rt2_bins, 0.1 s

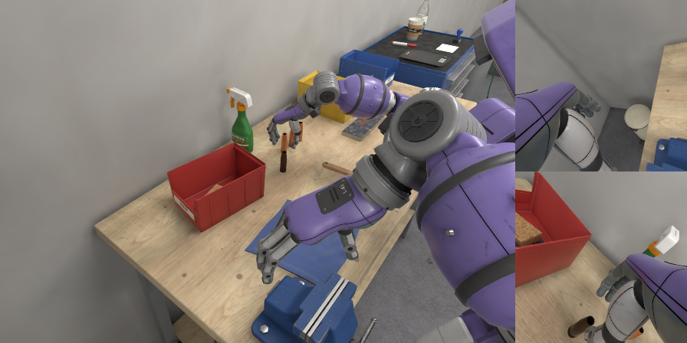R 391 -571 117, 0 0 -100, 87 -50 0, 46, tips 15 16 124, 21 77 125, 4 78 125, -13 78 121. L 464 22 327, 0 0 -100, -100 0 0, 96, tips 15 12 123, 21 -106 124, 4 -106 125, -13 -107 122. Camera 564 301 698, -8 -78 -62, -99 10 0

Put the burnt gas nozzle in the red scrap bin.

0 127 128 126 128 128 128 132 128 128 128 128 128 128 128 128 128 128 128 128 128 128 128 128 128 128 0 128 128 128 128 128 128 128 128 128 128 128 128
